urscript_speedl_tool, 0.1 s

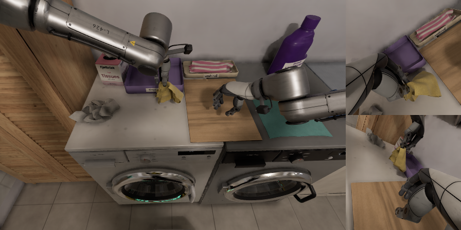R 186 457 426, -11 99 10, -71 -15 69, 29, tips 15 28 134, 25 73 135, 6 74 135, -11 74 131. L -34 401 515, 1 99 -12, 8 -12 -99, 0, tips 18 -44 133, 25 -60 135, 7 -60 136, -11 -55 132. Base. Head 0 49. Camera 549, 0 76 66, 100 0 0

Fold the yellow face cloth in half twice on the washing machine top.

speedl(in_tool([0.000, 0.000, 0.000, 0.00, 0.00, 0.00]), a=5) # right
rq_move(183) # right
set_thumb([0.000, 0.000, 0.000]) # right
set_index([0.000, 0.000, 0.000]) # right
set_middle([0.000, 0.000, 0.000]) # right
set_ring([0.000, 0.000, 0.000]) # right
speedl(in_tool([-0.024, 0.010, 0.052, 0.08, -0.01, 0.00]), a=5) # left
rq_move(255) # left
set_thumb([0.000, 0.000, 0.000]) # left
set_index([0.000, 0.000, 0.000]) # left
set_middle([0.000, 0.000, 0.000]) # left
set_ring([0.000, 0.000, 0.000]) # left
set_base([0.000, 0.000, 0.00])
set_head([0.00, 0.00])
